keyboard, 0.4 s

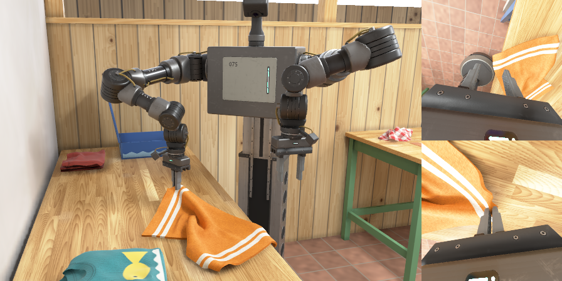R -129 523 1403, 0 100 0, -69 0 73, 5. L 235 378 1096, 0 100 0, -97 0 -24, 50. Base. Camera 590, 0 24 97, 100 0 0

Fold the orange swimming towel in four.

R> d15 r1 s19 q3 x2 L> a3 B 0 0 -3.6
